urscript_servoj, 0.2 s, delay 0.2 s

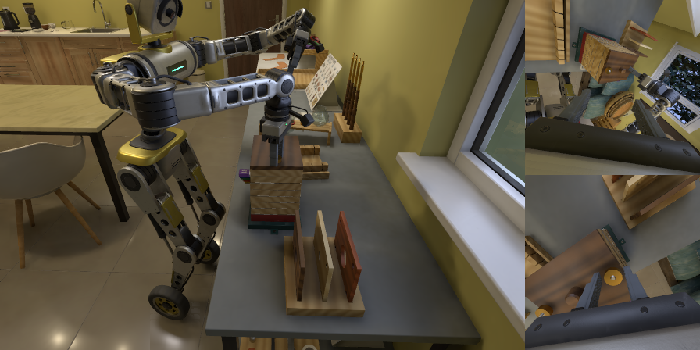R joints 96 36 -94 89 -84 89 -124, 493 -165 248, 0 1 -100, -6 -100 -1, 40. L joints 93 55 -70 91 -50 82 61, 456 155 409, -3 -74 -68, 34 -64 69, 75. Torso joints 434. Base. Camera 662 -854 653, -24 80 -55, 96 29 0
servoj([1.6828, 0.6348, -1.6397, 1.5482, -1.4746, 1.5603, -2.1702]) # right
rq_move(162) # right
servoj([1.6165, 0.9524, -1.2299, 1.5888, -0.8758, 1.4283, 1.0591]) # left
rq_move(80) # left
set_torso([0.434])
set_base([0.000, 0.000, 0.0000])

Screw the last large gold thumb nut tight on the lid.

servoj([1.6702, 0.6390, -1.6213, 1.5526, -1.4861, 1.5654, -2.5399]) # right
set_base([0.000, 0.000, -0.0003])
